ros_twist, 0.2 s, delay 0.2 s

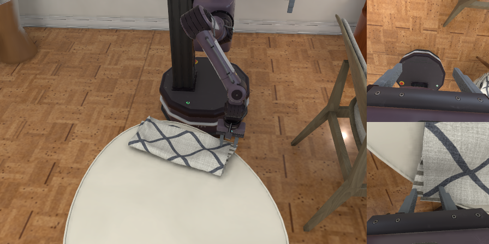R 136 -571 391, -5 1 -100, -100 7 5, 46. L 372 -49 765, 0 0 -100, 0 -100 0, 110. Camera 86 -1522 1489, -10 69 -71, 99 11 -3

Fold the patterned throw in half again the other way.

right_twist: {linear: {x: -0.001, y: -0.002, z: -0.004}, angular: {x: 0.00, y: 0.00, z: 0.00}}
right_gripper: {position: 0.046}
left_twist: {linear: {x: 0.000, y: 0.000, z: 0.000}, angular: {x: 0.00, y: 0.00, z: 0.00}}
left_gripper: {position: 0.110}
